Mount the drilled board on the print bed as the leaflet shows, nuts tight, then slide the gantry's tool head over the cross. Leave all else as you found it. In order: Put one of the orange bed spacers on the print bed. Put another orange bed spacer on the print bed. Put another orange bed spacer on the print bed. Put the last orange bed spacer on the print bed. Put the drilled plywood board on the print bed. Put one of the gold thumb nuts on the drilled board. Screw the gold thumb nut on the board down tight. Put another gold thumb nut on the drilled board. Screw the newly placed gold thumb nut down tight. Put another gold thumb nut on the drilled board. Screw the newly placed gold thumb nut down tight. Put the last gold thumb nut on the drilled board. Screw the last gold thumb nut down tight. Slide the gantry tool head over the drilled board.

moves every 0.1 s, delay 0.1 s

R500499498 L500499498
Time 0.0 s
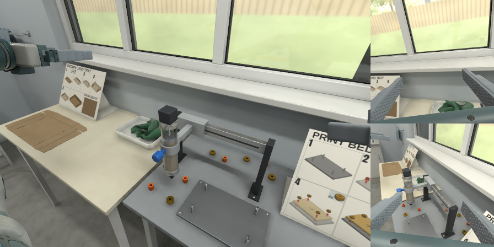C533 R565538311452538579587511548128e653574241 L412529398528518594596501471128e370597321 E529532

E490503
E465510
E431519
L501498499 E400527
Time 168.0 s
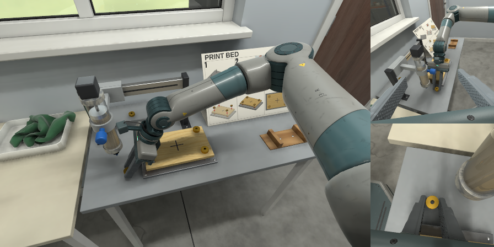C544 R450637333451587487475500597027e563553355 L405546297571544555562500421110e339586216 E486544

R501492499
hold
hold
R508488500
R516477501
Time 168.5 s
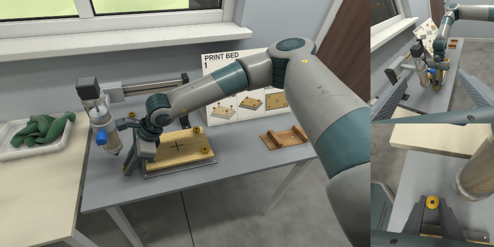C544 R450635333452587487475500597027e563551355 L405547297571544555562500421110e339587216 E486544

R532468503498498500500
R545467504497497500500
R555471509497498501500
R558479513e563492485
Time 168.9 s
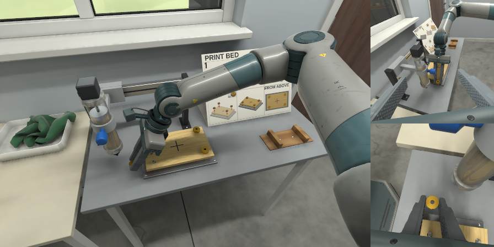C544 R459626334452586486474501596027e573546354 L406547297571544555562500421110e339587216 E486544

R549496516501501500500
R536509516503502499500
R521513510
R510509505
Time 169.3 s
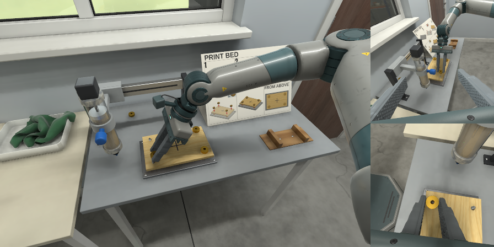C544 R475623339451586486474501597027e591544349 L405546297571544556562500421110e338587216 E486544

hold
hold
hold
R497500499
R493500498
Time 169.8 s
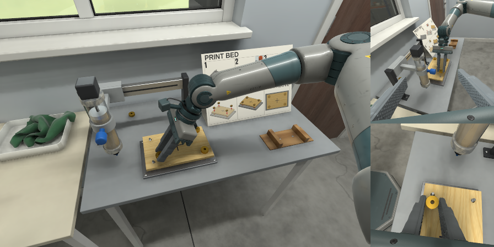C544 R478625341452587487475500597027e593545348 L405546297571544555562500421110e339587216 E486544

R490501497
R489501496
R489502496
R489502496501500501500
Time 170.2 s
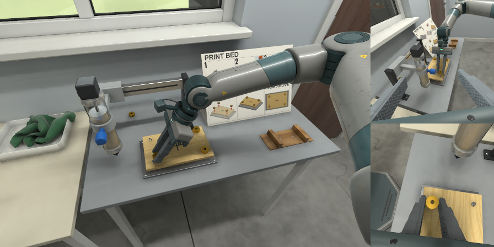C544 R475626340452587487475500597027e590546349 L405546297571544555562500421110e339587216 E486544

R493503497
R497503498
R500504499
R501504499
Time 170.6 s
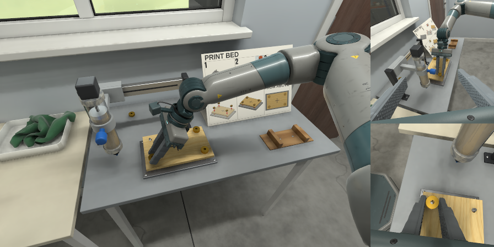C544 R472627339451586488475499597027e587547350 L405546297571544555562500421110e339587216 E486544

R501503499
R501503499
R501502499
R501502499
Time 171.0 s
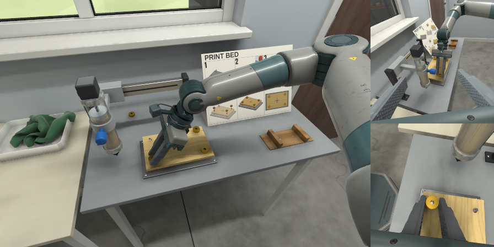C544 R472628339451586488475499597027e587548351 L405546297571544555562500421110e339587216 E486544

R501501500
R501501500500500500515
hold
hold
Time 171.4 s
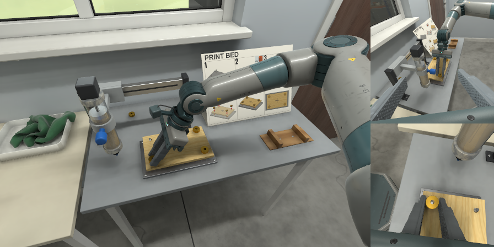C544 R472629339451586488475499597027e587548351 L405546297571544555562500421110e339587216 E486544

hold
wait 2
R503485499500500499500
R505471500501499498500e501479498
R505462499503496494500e491465499
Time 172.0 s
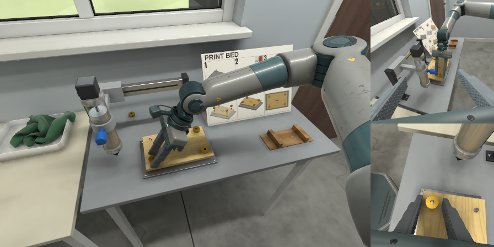C544 R472629339451587488475500597042e587548351 L405546297571544555562500421110e339587216 E486544

R505464498505493489500
R503471497506490485500
R502479499506489483500
R501487501507488482500
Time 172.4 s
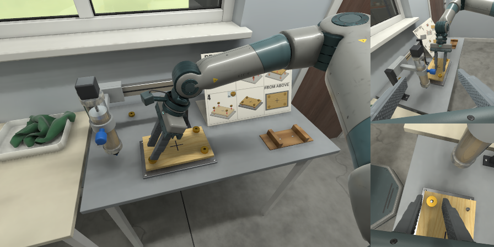C544 R473617339461592489469498595042e582535351 L405546297571544556562500421110e339587216 E486544

R500495503507488482500
R500506502508488483500
R500517500508488483500
R499527498508488485500
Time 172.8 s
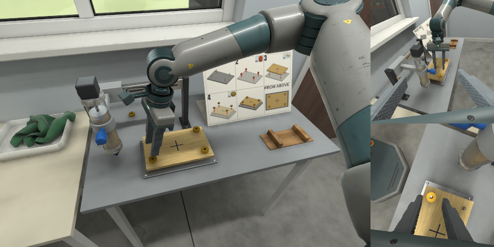C544 R473614340482598493455498589042e567527351 L405546297571544555562500421110e339587216 E486544

R499530497507489487500
R500523497504493491500
hold
R501503499
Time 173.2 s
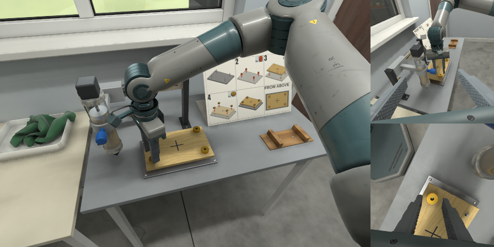C544 R473624339499600499444500583042e553528352 L406546297571544555562500421110e339587216 E486544

hold
hold
hold
R500502500501499500500
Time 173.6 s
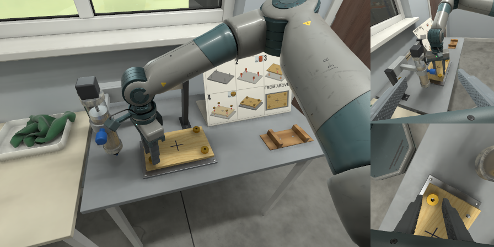C544 R472625339500600500444500583042e551528352 L406546297571544555562500421110e339587216 E486544

R500506500e495500500
R501510500e496504501
R501513500e497507502
R501513500
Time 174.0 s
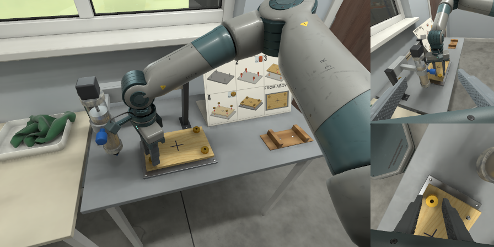C544 R472627339500600500443500582042e550528352 L406547297571544555562500421110e339587216 E486544

R501512500500497501500
R501508499500480501500
R501503499500461500500
R501500499500447500500e500506501
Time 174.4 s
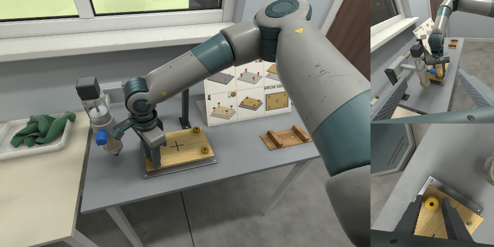C544 R472631339500600500438500579042e550532353 L406547297571544555562500421110e339587216 E486544

R501499499500441500500
R501500499500439500500
R501499499501439500500
R501499500501439500500e500505501
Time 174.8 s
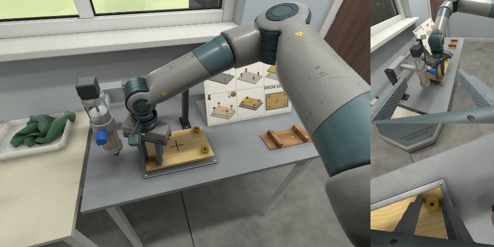C544 R472631339500600500401500516042e551533353 L406547297571544555562500421110e339587216 E486544

R501499500501439500500
R501499500500439500500
R501499499500439500500e501505501
R501499499500439500500
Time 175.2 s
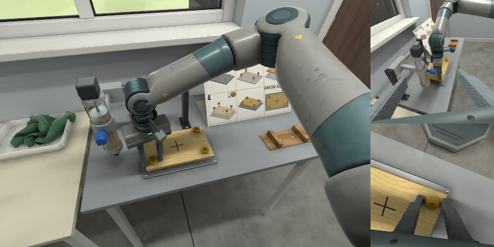C544 R472631339499600500415500447042e552535353 L406547297571544556562500421110e339587216 E486544

R501499499501439499500
R501500499501439499500e500504501
R501499500501442500500
R501499500500459500500
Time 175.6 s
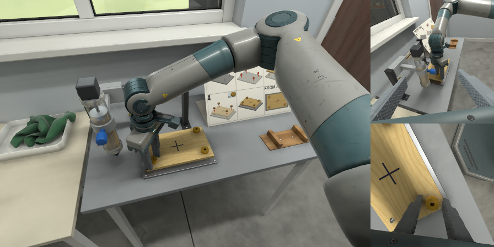C544 R472632339500600501462501407042e552537354 L406547297571544555562500421110e339587216 E486544

R501499500500478500500
hold
R501499499500499500460
R501499499500500500460
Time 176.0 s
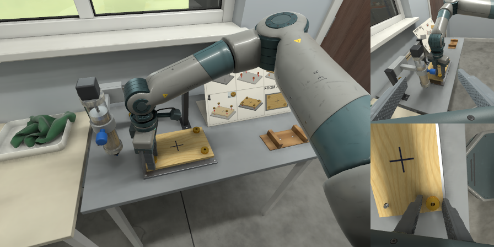C544 R472632339500600500498500400042e552538354 L406547297571544555562500421110e339587216 E486544

R501499499500500500469
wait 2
R501500500
R501500500500504500500
R501500500500522500500
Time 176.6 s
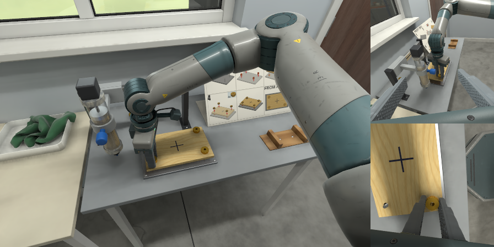C544 R472632339500600500498500400027e552538354 L406547297571544555562500421110e339587216 E486544

R501500500500543500500e497496499
R501500500500559501500
R501500500500565501500
R501500500500567501500
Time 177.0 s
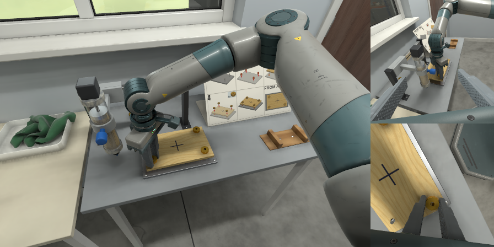C544 R472631339500600500452500412027e552536354 L406547297571544555562500421110e339587216 E486544

R501500499500567500500e496495499
R501500499500567500500
R501500499500567501500
R501500499500567501500
